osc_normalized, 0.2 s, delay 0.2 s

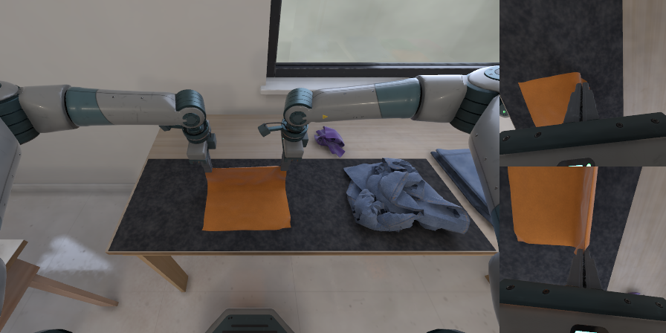R 605 -119 116, 14 0 -99, 99 0 14, 2. L 598 142 116, 13 0 -99, 99 0 13, 2. Base. Head 0 49. Camera 135 0 656, 66 0 -76, 0 -100 0

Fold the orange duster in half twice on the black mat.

[-0.163, 0.001, -0.040, 0.001, -0.048, 0.001, 1.00, -0.172, 0.002, -0.045, 0.005, -0.049, -0.001, 1.00, 0.000, 0.000, 0.000, 0.000, 0.000]
